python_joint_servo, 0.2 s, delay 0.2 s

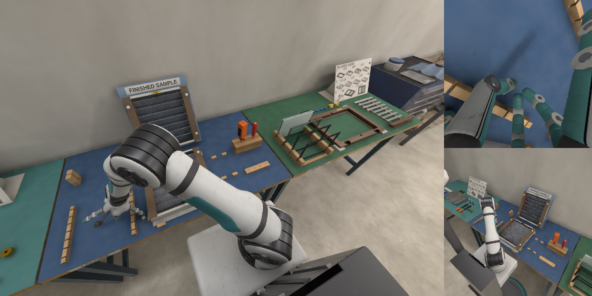R joints -48 45 102 46 9 13, 467 505 54, 21 41 -89, 97 -18 15, 13, tips 0 -14 147, 113 -37 129, 9 12 146, -8 12 146, -113 -36 129. Torso joints 753. Base. Camera 13 159 845, 59 -26 -76, -40 -92 0
arm.servo_j([-0.846, 0.782, 1.773, 0.809, 0.165, 0.219])
arm.gripper.move(0.013)
arm.move_thumb(0.000, -0.014, 0.147)
arm.move_index(0.113, -0.037, 0.129)
arm.move_middle(0.009, 0.012, 0.146)
arm.move_ring(-0.008, 0.012, 0.146)
arm.move_little(-0.113, -0.036, 0.129)
torso.move(0.753)
base.move(0.000, 0.000, 0.000)

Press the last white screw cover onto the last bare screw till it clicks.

arm.servo_j([-0.860, 0.768, 1.803, 0.864, 0.149, 0.176])
arm.move_thumb(0.000, -0.015, 0.147)
arm.move_index(0.112, -0.037, 0.129)
arm.move_middle(0.009, 0.012, 0.147)
arm.move_little(-0.112, -0.036, 0.129)
